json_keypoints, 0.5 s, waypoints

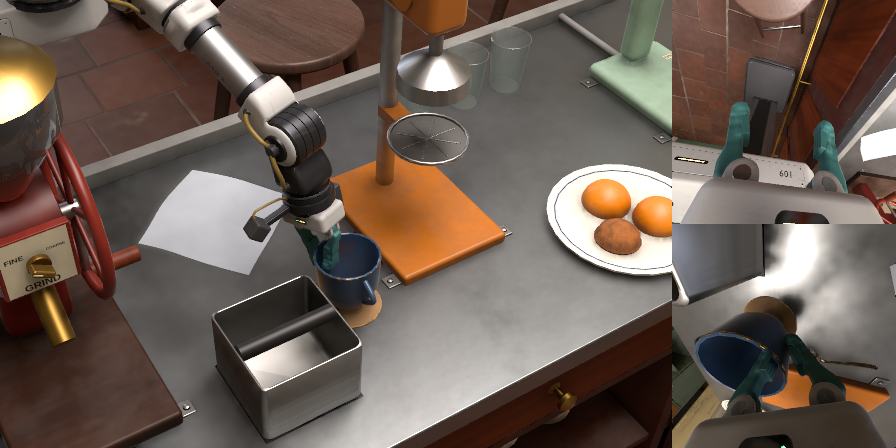R 211 -766 928, 9 -22 -97, -35 91 -24, 2. L 335 -63 1101, 0 0 -100, 0 -100 0, 72. Camera -280 -1599 1905, 38 62 -69, 85 -52 0
{"right": {"points": [200.3, -739.6, 1044.6, 214.8, -776.3, 930.7, 207.2, -756.6, 925.5]}, "left": {"points": [335.3, -62.7, 1220.6, 335.2, -108.6, 1100.5, 335.3, -16.6, 1100.6]}}

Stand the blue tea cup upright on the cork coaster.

{"right": {"points": [199.5, -739.8, 1032.5, 213.7, -776.0, 918.6, 206.8, -757.9, 913.7]}, "left": {"points": [335.1, -62.5, 1220.6, 335.1, -108.5, 1100.6, 335.2, -16.5, 1100.6]}}
